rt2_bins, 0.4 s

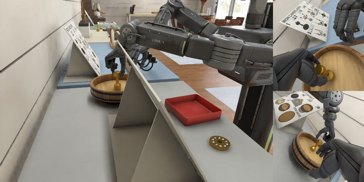R 549 -89 107, 27 21 -94, 74 58 34, 44, tips 13 11 105, 18 67 106, 4 67 105, -11 68 102, -23 70 92. L 655 -6 107, 0 0 -100, -57 82 0, 21, tips 13 -15 104, 13 -63 105, 5 -36 62, -9 -34 55, -18 -33 50. Base. Camera 758 753 366, -22 -89 -41, -97 23 1

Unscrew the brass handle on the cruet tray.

0 128 128 128 128 128 128 116 128 128 128 128 128 128 128 128 128 128 128 128 128 128 128 128 128 128 128 128 132 210 128 126 128 128 132 128 128 128 128 128 128 128 128 128 128 128 128 128
